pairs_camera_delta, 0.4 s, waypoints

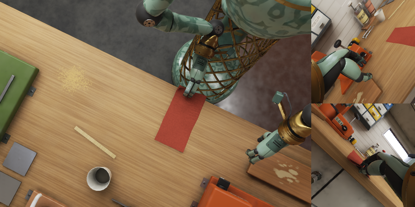R 113 -45 946, -24 61 76, -34 67 -65, 5, tips 13 45 103, 18 62 106, 3 62 105. L 273 117 803, -3 15 99, 64 -76 14, 31, tips 13 -18 104, 18 -61 105, 3 -61 105. Camera 936, -1 -11 -99

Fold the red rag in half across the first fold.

R: position x=+0 y=+1 z=-2 rotation rx=+0.5 ry=+0.1 rz=-0.1 grip=-5 thumb thumb_x=+0 thumb_y=+2 thumb_z=-1 index index_x=+0 index_y=-8 index_z=-1 middle middle_x=+0 middle_y=-5 middle_z=-1 | L: position x=+0 y=+0 z=+0 rotation rx=+0.0 ry=+0.0 rz=+0.0 grip=+1 thumb thumb_x=+0 thumb_y=+1 thumb_z=-1 index index_x=+0 index_y=+0 index_z=+0 middle middle_x=+0 middle_y=-1 middle_z=+0
